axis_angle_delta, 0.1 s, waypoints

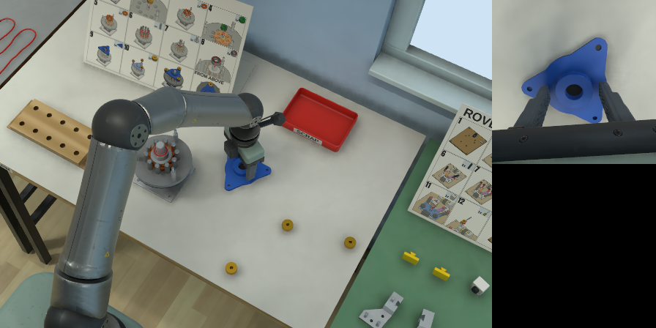R 595 -39 846, 0 0 -100, -50 -87 0, 62. Base. Camera -184 -446 2303, 46 24 -86, 51 -86 3

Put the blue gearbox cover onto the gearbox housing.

position: 0.0 -0.1 -0.6; rotation: -0.04 -0.30 0.95 0.2
base: 0.0 0.0 0.0
